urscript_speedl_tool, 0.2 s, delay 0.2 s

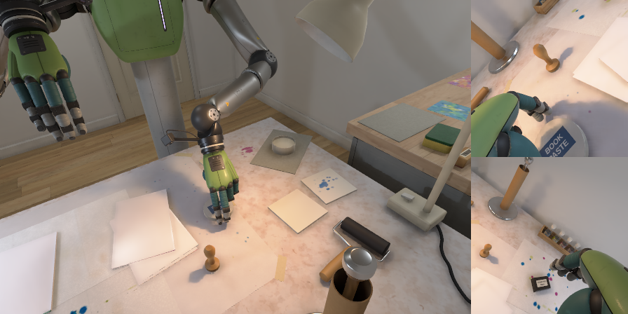R -298 207 432, 0 100 0, 50 0 -87, 96, tips 15 -12 123, 21 106 124, 4 106 125, -13 107 122, -28 104 102. L -82 518 503, 0 100 -2, -28 1 96, 92, tips 15 6 124, 24 -101 126, 7 -100 125, -10 -40 66, -22 -39 59. Camera 539, -4 59 80, 100 7 0

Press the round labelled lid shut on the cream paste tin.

speedl(in_tool([0.000, 0.000, 0.000, 0.00, 0.00, 0.00]), a=5) # right
rq_move(0) # right
set_thumb([0.000, 0.000, 0.000]) # right
set_index([0.000, 0.000, 0.000]) # right
set_middle([0.000, 0.000, 0.000]) # right
set_ring([0.000, 0.000, 0.000]) # right
set_little([0.000, 0.000, 0.000]) # right
speedl(in_tool([-0.001, 0.000, 0.022, 0.00, 0.00, 0.00]), a=5) # left
rq_move(9) # left
set_thumb([0.000, 0.000, 0.000]) # left
set_index([0.000, 0.000, 0.000]) # left
set_middle([0.000, 0.000, 0.000]) # left
set_ring([0.000, 0.000, 0.000]) # left
set_little([0.000, 0.000, 0.000]) # left
